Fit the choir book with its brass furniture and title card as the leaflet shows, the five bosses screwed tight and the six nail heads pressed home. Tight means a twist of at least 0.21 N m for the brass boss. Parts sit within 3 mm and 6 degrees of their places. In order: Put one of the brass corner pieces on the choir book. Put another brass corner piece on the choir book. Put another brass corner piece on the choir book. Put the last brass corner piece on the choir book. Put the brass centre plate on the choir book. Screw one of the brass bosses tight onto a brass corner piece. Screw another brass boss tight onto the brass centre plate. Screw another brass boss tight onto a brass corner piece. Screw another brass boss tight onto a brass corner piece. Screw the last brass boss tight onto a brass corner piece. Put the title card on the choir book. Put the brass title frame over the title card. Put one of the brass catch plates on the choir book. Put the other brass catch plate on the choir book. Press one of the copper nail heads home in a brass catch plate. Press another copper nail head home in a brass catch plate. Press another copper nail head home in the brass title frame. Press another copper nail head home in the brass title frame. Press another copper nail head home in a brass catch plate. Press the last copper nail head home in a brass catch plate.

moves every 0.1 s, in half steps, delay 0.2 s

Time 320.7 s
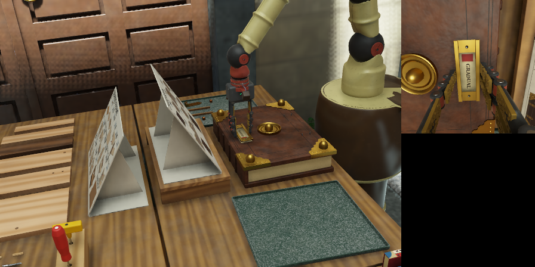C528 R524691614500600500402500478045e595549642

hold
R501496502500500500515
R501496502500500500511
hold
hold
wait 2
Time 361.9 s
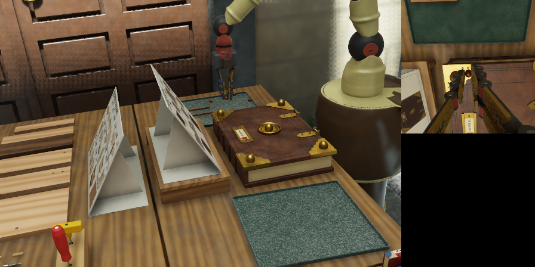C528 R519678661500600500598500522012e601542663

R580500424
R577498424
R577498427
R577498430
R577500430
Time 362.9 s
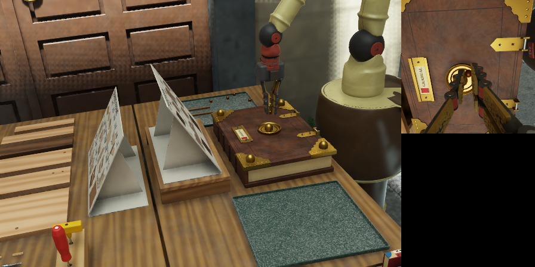C528 R556679625499600501598500522011e626535653

R574500427
R568506434
R560518446
R537534470
R514542489
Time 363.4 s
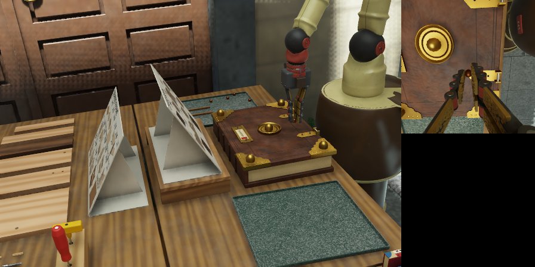C528 R575681607499600501598500522011e631535650

R500530500
R500510503
hold
hold
hold
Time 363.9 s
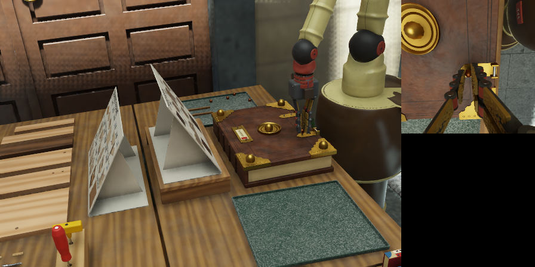C528 R578688604500600500598500522011e628537646

hold
R498498501
R497498503
hold
R498498504
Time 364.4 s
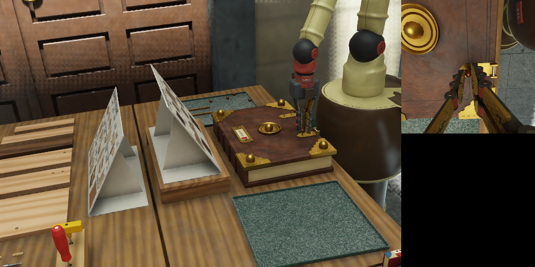C528 R578688604500600500598500522011e628537646

hold
hold
hold
R504498502
hold
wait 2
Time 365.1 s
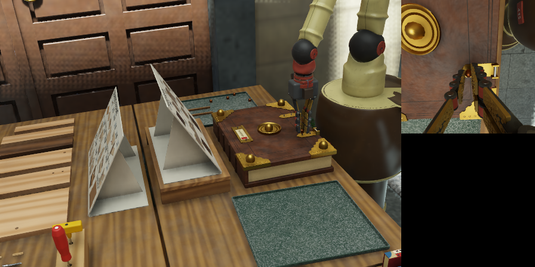C528 R577688604500600500598500522011e628537646

hold
hold
hold
R503496503
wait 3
R500500503
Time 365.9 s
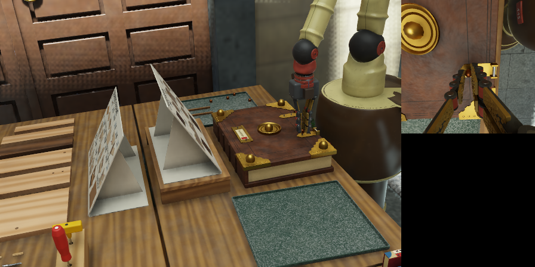C528 R578688604500600500598500522011e628537646

hold
R503502503
R503502503
R503502503
R500500503
R500500503
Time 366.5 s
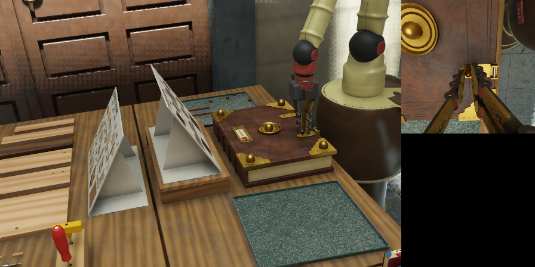C528 R578689604500600500598500522011e627537646

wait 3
R503498503
hold
R503500503
R500500503
R500502503
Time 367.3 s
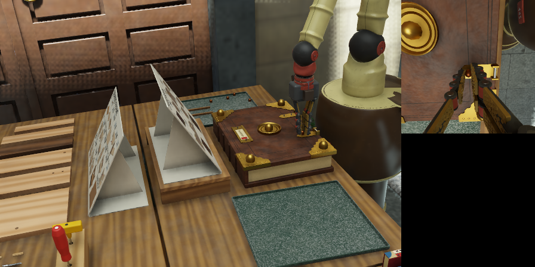C528 R578690604500600500598500522011e627537645

R503502503
R503502503
R503504503
hold
hold
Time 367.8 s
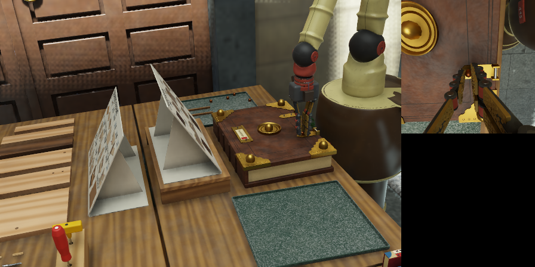C528 R578690604500600500598500522011e626538645

hold
R503506503
R503508503
R503508503
R503508503
R503510503
R504512505
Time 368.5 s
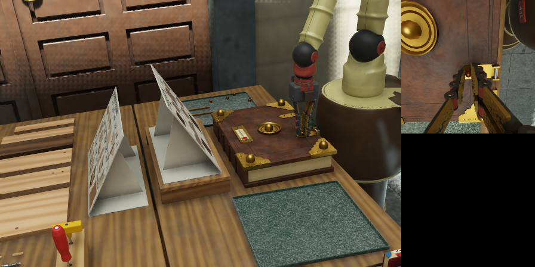C528 R577690604500600500598500522011e626538645

hold
hold
R504512505
R504514505
R504516505
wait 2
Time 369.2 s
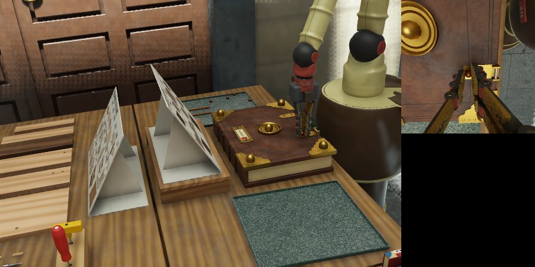C528 R577691604500600499598500522012e626538644

R504512505
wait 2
R504508505
R504504505
R504500505
R504498505
R504494505
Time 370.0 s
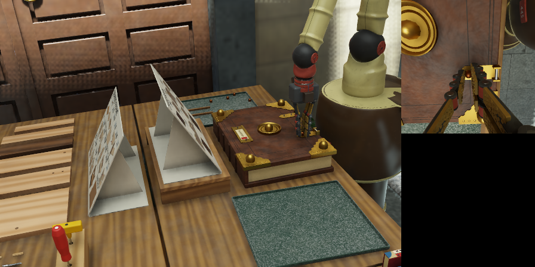C528 R577691604500600500598500522011e626538644

R504492505
R504490505
hold
R503492503
hold
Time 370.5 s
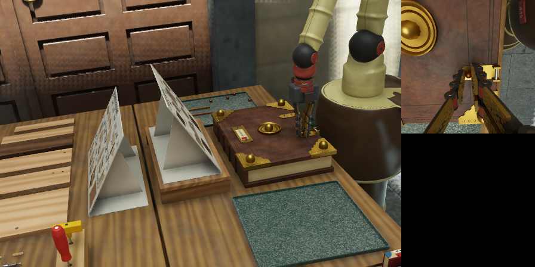C528 R578691604500600500598500522011e627538645

hold
R503496503
R501492504
R501488504
R500488503
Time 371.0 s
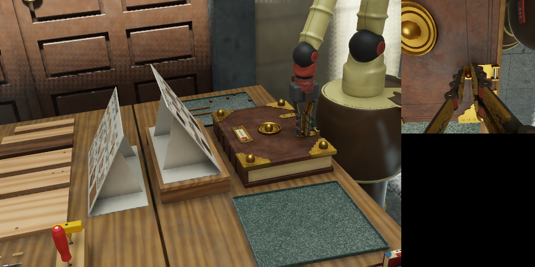C528 R578690604500600500598500522011e627538645

hold
R498494501
hold
hold
hold
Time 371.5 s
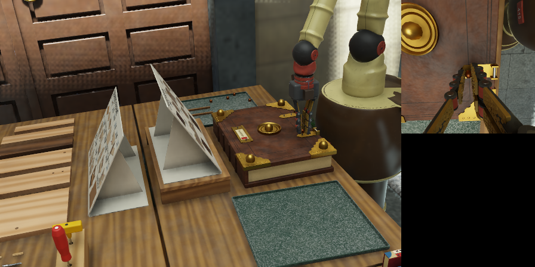C528 R577689604500600500598500522012e627537646

R501500502
R501502502
R501504502
R501504504
R501504504
R503502503
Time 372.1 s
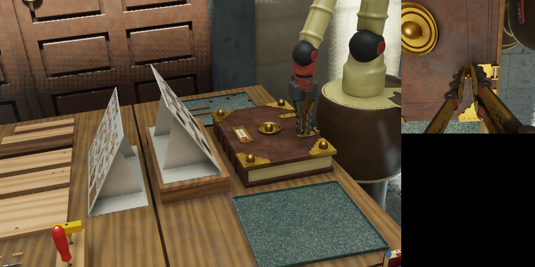C528 R578690604500600500598500522012e627538645

R503500503
hold
hold
R503498503500500500514
R503498503500500500508
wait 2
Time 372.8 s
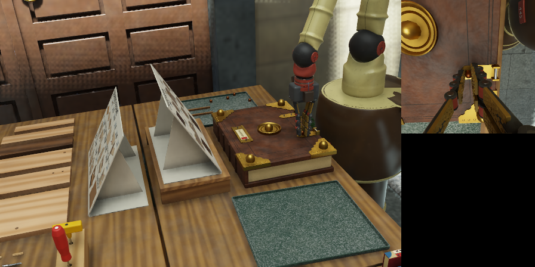C528 R578691604500600500598500522011e626538645

hold
R500496503
hold
hold
hold
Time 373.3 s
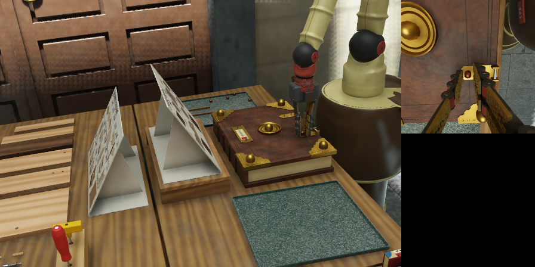C528 R578691604500600500598500522020e626538645

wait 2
R501488502
R501480502
R500476500
R500482500
R500488500
